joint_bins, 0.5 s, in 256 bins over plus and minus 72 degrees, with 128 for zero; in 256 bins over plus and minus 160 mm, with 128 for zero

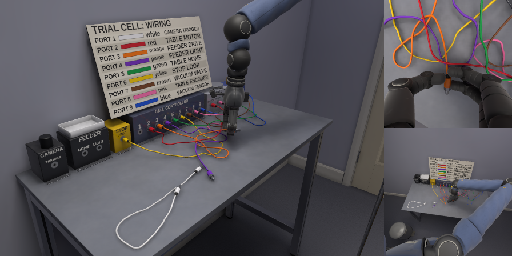R joints 94 67 -124 121 -60 -16 -147, 560 -428 38, 6 1 -100, 29 -96 1, 5, tips 0 -16 157, 15 8 160, -15 15 159. Torso joints 791. Camera 329 552 505, 33 -85 -41, -93 -36 0

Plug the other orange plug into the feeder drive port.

129 128 130 131 122 130 147 0 128 128 128 128 128 128 128 128 128 128
